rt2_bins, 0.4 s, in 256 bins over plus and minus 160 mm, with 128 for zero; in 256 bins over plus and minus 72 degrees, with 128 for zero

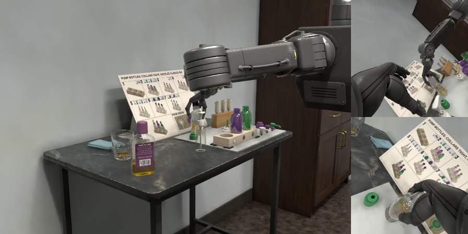R 623 -37 90, 0 0 -100, 94 34 0, 42, tips 12 13 104, 21 67 105, 5 68 105, -8 34 51, -17 33 46. L 476 136 220, 47 -43 -77, -57 51 -64, 80, tips 13 7 104, 18 -86 105, 3 -85 106, -11 -86 103, -24 -86 87. Base. Camera -310 1153 397, 65 -73 -20, -75 -66 -1

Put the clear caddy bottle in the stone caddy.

0 103 136 145 127 131 128 163 127 113 132 129 136 129 128 136 130 128 128 126 128 127 127 128 128 128 128 128 128 2 128 128 128 128 128 128 128 128 128 128 128 128 128 128 128 128 128 128
